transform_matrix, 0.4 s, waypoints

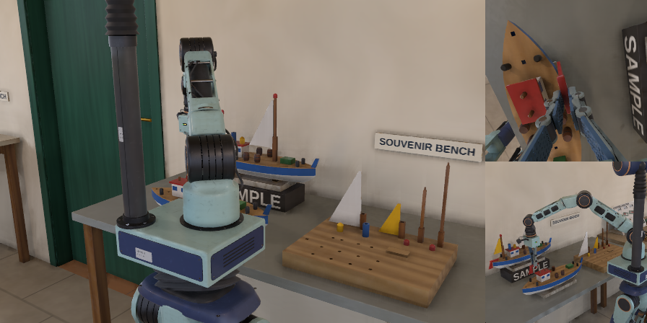R 478 425 142, 0 -2 -100, 100 0 0, 11. Base. Camera -812 -680 609, 79 55 -26, 57 -82 -1
matrix: -0.004 1.000 -0.001 0.478 1.000 0.004 -0.021 0.425 -0.021 -0.001 -1.000 0.142; gripper: 0.011
base: 0.000 0.000 0.000

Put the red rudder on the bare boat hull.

matrix: -0.004 1.000 0.000 0.412 1.000 0.004 0.000 0.547 0.000 0.000 -1.000 0.130; gripper: 0.000
